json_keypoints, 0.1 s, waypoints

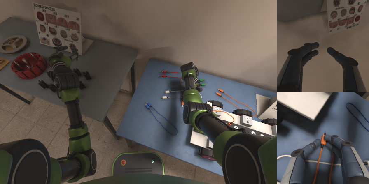R 481 -359 820, -68 14 -72, -11 95 29, 8, tips 0 -13 146, 12 11 146, -12 13 147. L 648 342 1155, 96 -3 -27, 14 90 40, 21, tips 0 20 145, 12 -18 146, -12 -19 147. Base. Head -1 60. Camera 101 -2 1647, 50 -1 -87, -3 -100 0
{"right": {"points": [562.7, -375.7, 906.2, 482.7, -371.9, 815.9, 479.7, -345.2, 824.0], "thumb": [0.0, -13.3, 145.7], "index": [11.5, 10.9, 146.5], "middle": [-11.5, 12.8, 147.3]}, "left": {"points": [532.0, 345.9, 1186.8, 650.4, 360.8, 1162.9, 644.6, 323.6, 1146.3], "thumb": [0.0, 19.7, 145.4], "index": [11.5, -18.3, 146.4], "middle": [-11.5, -18.9, 146.6]}, "base": [0.0, 0.0, 0.000], "head": [-0.026, 1.047]}

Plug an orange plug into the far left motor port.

{"right": {"points": [562.1, -375.7, 906.3, 481.9, -370.7, 816.2, 479.1, -346.0, 823.8], "thumb": [0.0, -14.0, 145.5], "index": [11.5, 5.9, 146.5], "middle": [-11.5, 11.7, 146.7]}, "left": {"points": [531.8, 346.9, 1186.3, 650.4, 360.9, 1162.8, 644.4, 323.9, 1146.3], "thumb": [0.0, 18.9, 145.6], "index": [11.5, -17.7, 146.3], "middle": [-11.5, -18.6, 146.5]}, "base": [-0.1, -0.1, 0.000], "head": [-0.029, 1.047]}
